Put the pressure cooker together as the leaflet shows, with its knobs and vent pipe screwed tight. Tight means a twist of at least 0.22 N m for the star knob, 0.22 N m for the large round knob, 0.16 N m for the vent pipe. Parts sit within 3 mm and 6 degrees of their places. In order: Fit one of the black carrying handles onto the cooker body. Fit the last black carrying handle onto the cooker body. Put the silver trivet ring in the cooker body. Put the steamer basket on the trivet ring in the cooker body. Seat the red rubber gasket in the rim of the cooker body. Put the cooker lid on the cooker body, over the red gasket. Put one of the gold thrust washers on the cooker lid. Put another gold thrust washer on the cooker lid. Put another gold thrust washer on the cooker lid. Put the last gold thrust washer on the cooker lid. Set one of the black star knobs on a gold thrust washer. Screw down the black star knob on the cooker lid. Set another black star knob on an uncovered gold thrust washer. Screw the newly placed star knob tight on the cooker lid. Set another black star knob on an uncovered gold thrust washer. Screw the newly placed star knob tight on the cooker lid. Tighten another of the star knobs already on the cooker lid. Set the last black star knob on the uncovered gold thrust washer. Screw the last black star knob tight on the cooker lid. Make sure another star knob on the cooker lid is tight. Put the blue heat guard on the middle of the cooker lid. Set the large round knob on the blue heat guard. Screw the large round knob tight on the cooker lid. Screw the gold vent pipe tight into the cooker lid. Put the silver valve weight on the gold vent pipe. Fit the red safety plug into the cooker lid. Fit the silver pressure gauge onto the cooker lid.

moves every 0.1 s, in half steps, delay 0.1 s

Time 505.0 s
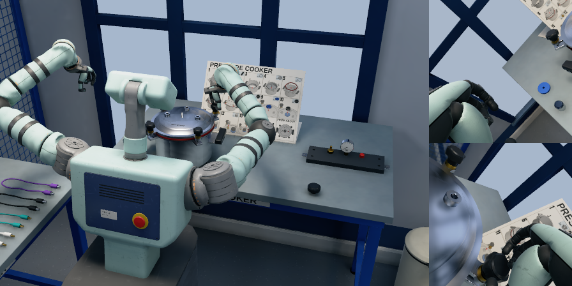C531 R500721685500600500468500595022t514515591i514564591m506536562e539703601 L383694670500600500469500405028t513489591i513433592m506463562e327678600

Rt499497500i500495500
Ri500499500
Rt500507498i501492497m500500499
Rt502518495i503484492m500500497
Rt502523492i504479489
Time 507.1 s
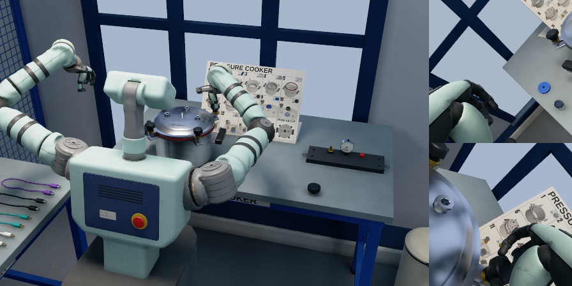C531 R499721684501600500488500599017t509518592i518558592m506538553e539701601 L383694670500600500469500405028t513489591i513433592m506463562e327678600

R508496500501520502500
R506496500500522500500
R506496500500522500500t513523488i501479487
hold
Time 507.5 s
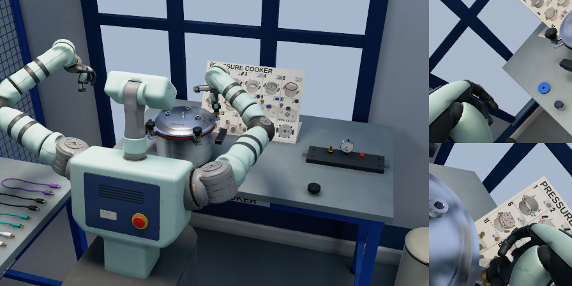C531 R500721684500600500501500600017t509518592i518558592m506538553e538700601 L383694670500600500469500405028t513489591i513433592m506463562e327678600

hold
R511498497502504499500t503519491i503483492
Rt497510498i501491499
Rt497510497i502490498
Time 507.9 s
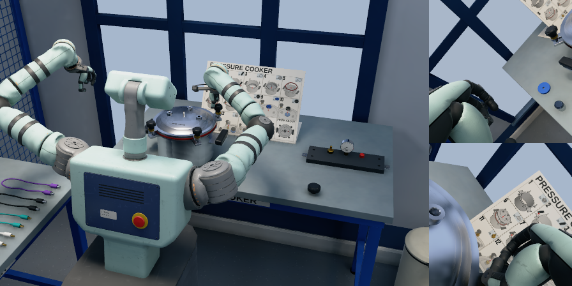C531 R500721685500600501507499600000t521534584i517544584m506538553e538699601 L384694670500600500469500405028t513489591i513433592m506463562e327678600

R503500497t494492505i499502506m499499510
Rt494496503i499500504
Rt495500503i500499504
hold
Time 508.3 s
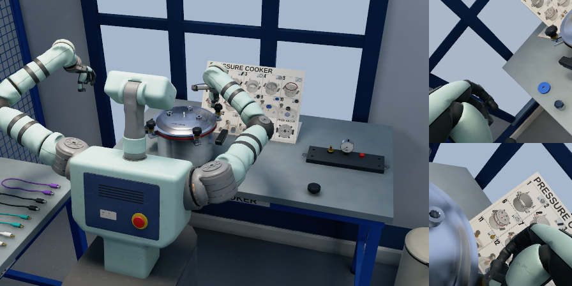C531 R500720685500600501507499600000t519533589i516543589m505536560e538699601 L383694670500600500469500405028t513489591i513433592m506463562e327678600

R503498497t496503501
Rt496502499i500497499
R504502499t498512492i502489492m500500498
Rt500519486i504483486m501500497
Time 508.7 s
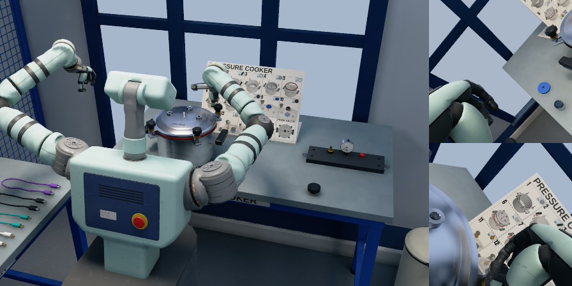C531 R499720685500600501507499600000t518534591i516542591m505536562e538699602 L383694670500600500469500405028t513489591i513433592m506463562e327679600

Rt501522484i505481484
R501496498m500500497
hold
R503498497t501521484m500500497
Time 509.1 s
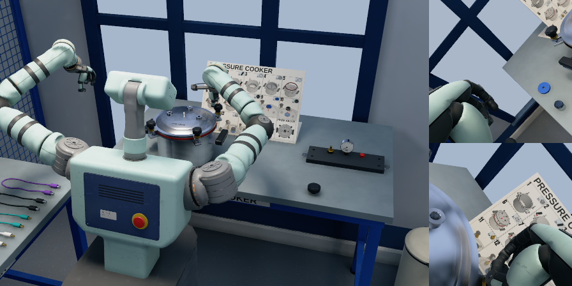C531 R499720685500600501507499600000t518535590i516541591m506536559e538699602 L383694670500600500469500405028t513489591i513433592m506463562e327678600

Rt500520485i504483485
R501496496m500500497
hold
Rm500500498
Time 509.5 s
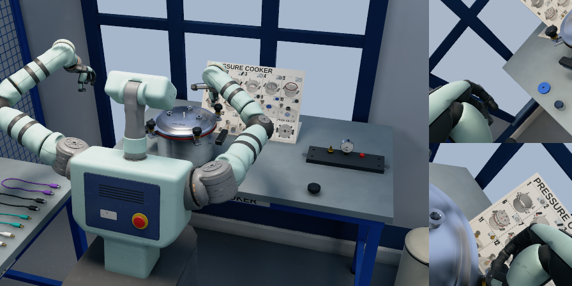C531 R499720685500600501507499600000t518535590i516541591m505537555e538699602 L383694670500600500469500405028t513489591i513433592m506463562e327678600

Rt501518485i504484485m500501498
Ri504485485
Rt500511490i503492491m500500501
R501498498t498493499i499510500m500498503
Rt495476502i497525502m500499505
Rt496474503i497526503
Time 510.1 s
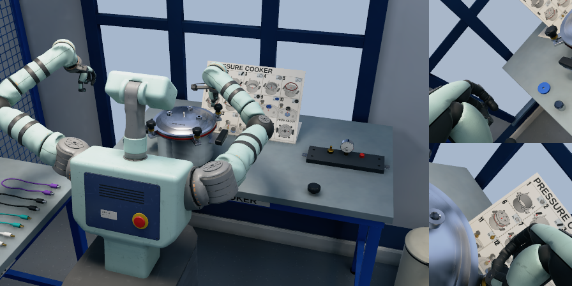C531 R499720685500600501507499600000t518535588i516543589m505537555e538699602 L383694670500600500469500405028t513489591i513433592m506463562e327678600

Rt497480502i498519501m500500505
Rt498488499i499507500m500500505
Rt499497499
hold
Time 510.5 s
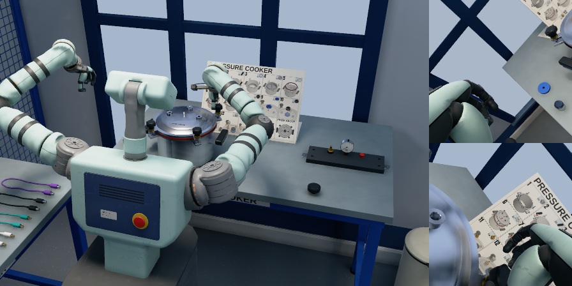C531 R499720685500600501507499600031t513509591i513569592m505536561e537699602 L383694670500600500469500405028t513489591i513433592m506463562e327678600

Rt500502499i500499499
hold
Ri500499500
hold
Ri500499500
Rt500501500
Ri500499500
hold
R501496498 L501498498t500501500i500499500
R503484497 L507508504500502500500t500506504i500493505
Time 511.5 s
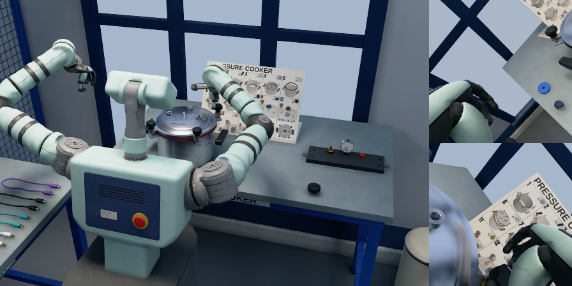C531 R499720685500600501507499600027t513512591i513567591m505536563e538699602 L383694670500600500469500405028t513489591i513433592m506463562e327678600

R505470496 L517520514500504500500
R519464482 L530540529500506500500t500505504
R535462462500504500500 L541560544500510500500
R555464441501506502500 L551572551502512499500
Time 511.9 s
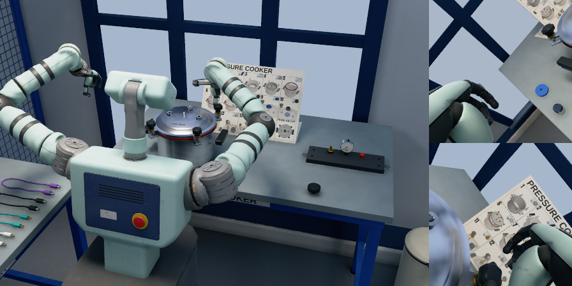C531 R502714682500600501508499600027t513512591i513567592m505536563e539696601 L388701675500600499466499406038t513495595i513426597m506463562e328680604

R570468427500506500500 L554574555502512499500
R576468419498506501500 L555572557502512499500
R575462417498508501500 L553574557502512499500
R574460419498508501500 L550578554502514499500
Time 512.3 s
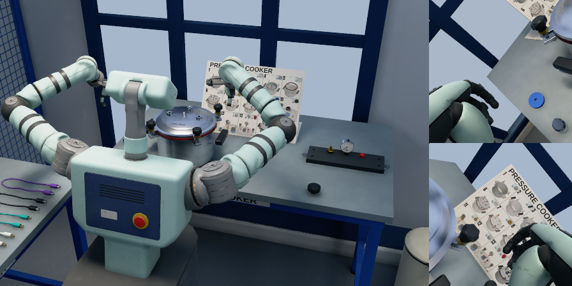C531 R515708669500600502512498599027t513512591i513567592m505536563e554693590 L398716686500600499458499409038t513496596i513426597m506463562e335687616

R574460419498508501500 L547582551502514501500
R576464419498506501500 L546584549502512501500
R578472418496506501500 L546582549502512499500
R577480416496508501500 L547580551502512499500
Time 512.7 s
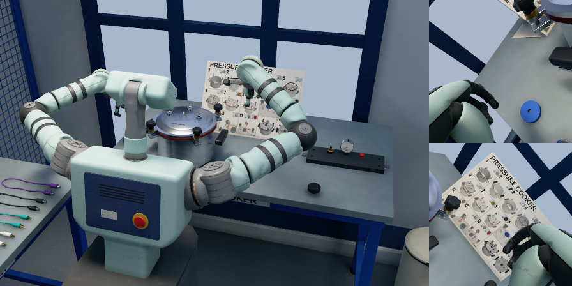C531 R533700650500600502518498598027t513512591i513567592m505536563e567689573 L410737700499600499448499415038t513496596i513426597m506463562e344698627

R576486414498508499500 L546576549504512499500
R578488414498508499500 L537560539504510499500
R579486416498508501500 L525538526
R575482417498508501500 L512518511502502499500
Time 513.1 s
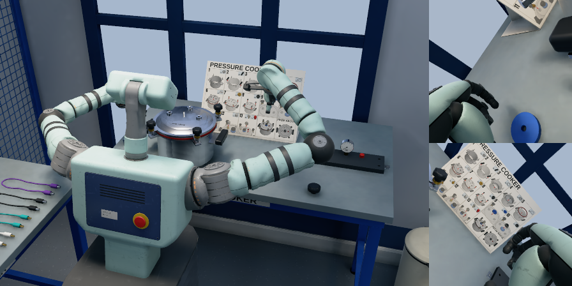C531 R550697632500600502524498597027t513512591i513567592m505536563e575686551 L419752710500600499441499419038t513496596i513426597m506463562e356709635

R572478420498506501500
R556480435498506501500
R537486457
R519492480
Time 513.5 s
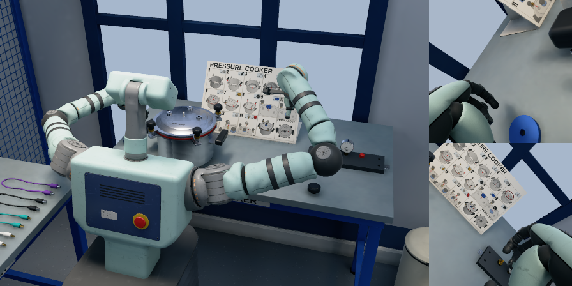C531 R564694617499600501528499596027t513512591i513567592m505536563e575681530 L420753711500600500441500420038t513496596i513426597m506463562e358711636

R506496492
L500498500
hold
hold
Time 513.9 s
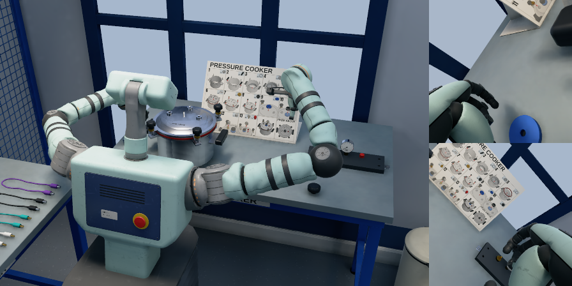C531 R566694615499600501528500596027t513512591i513567592m505536563e574680526 L420754711500600500441500419038t513496596i513426597m506463562e358711636

hold
R498496499 L498496499
R496498499 L498494499
hold
